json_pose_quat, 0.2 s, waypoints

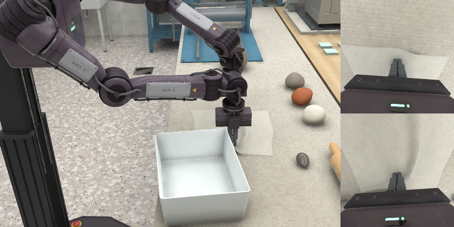R 615 -53 14, 1 0 -100, 100 0 1, 2. L 622 157 14, 0 0 -100, 100 -1 0, 1. Camera 516 -1153 721, -8 88 -48, 100 7 -5
{"right": {"position": [0.615, -0.053, 0.014], "rotation": [0.001, 0.705, 0.709, 0.004], "gripper": 0.002}, "left": {"position": [0.622, 0.157, 0.014], "rotation": [0.001, 0.709, 0.705, 0.002], "gripper": 0.001}}

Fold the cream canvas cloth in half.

{"right": {"position": [0.614, -0.055, 0.009], "rotation": [0.001, 0.708, 0.707, -0.002], "gripper": 0.000}, "left": {"position": [0.621, 0.158, 0.011], "rotation": [-0.002, 0.707, 0.707, 0.001], "gripper": 0.000}}
